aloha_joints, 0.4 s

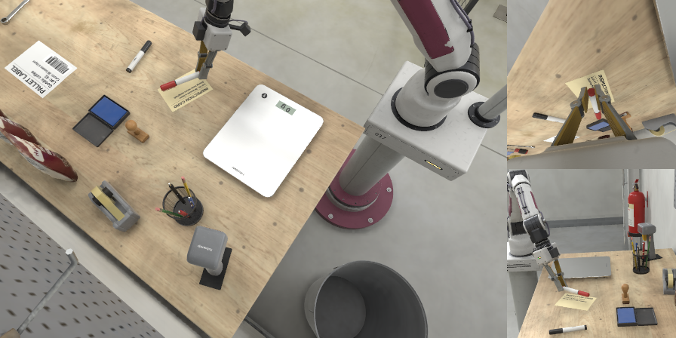R joints 69 37 83 -159 -41 -52, 323 -603 56, 34 -23 -91, 52 86 -2, 15. Camera 720 -99 794, -28 -24 -93, -57 82 -4
[1.205, 0.652, 1.449, -2.769, -0.724, -0.907, 0.11]

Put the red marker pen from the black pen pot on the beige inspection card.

[1.210, 0.705, 1.443, -2.759, -0.713, -0.928, 0.00]
